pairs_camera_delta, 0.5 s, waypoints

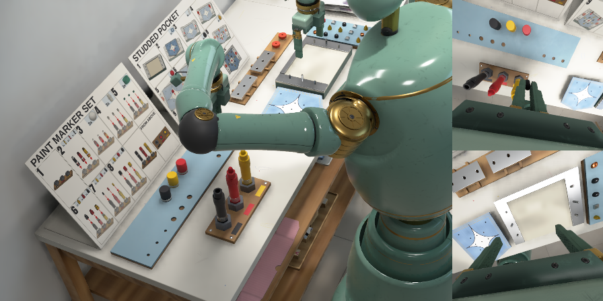R 251 -323 2073, 11 71 69, 58 -62 54, 110. L -27 -74 1769, 11 71 70, 44 -66 61, 11. Base. Camera 1379, -11 -71 -69

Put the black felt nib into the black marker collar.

R: position x=+0 y=+0 z=+0 rotation rx=+0.1 ry=+0.0 rz=+0.0 | L: position x=-1 y=+112 z=-109 rotation rx=-0.4 ry=+0.1 rz=-0.1 grip=-11 | base forward=+0 left=+0 turn_left=+0.0
